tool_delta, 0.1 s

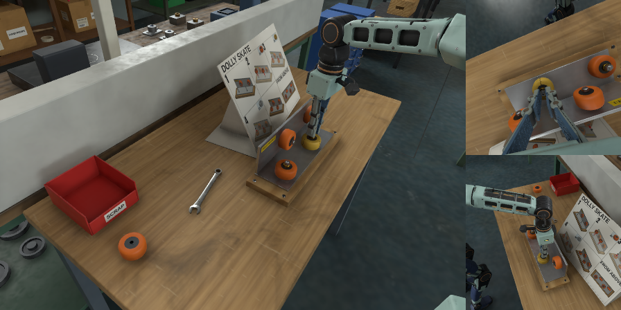R 262 516 739, 0 100 0, -67 0 -74, 12. Camera 615, 3 65 76, 100 -5 0

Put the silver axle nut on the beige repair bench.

R500500500500500464495
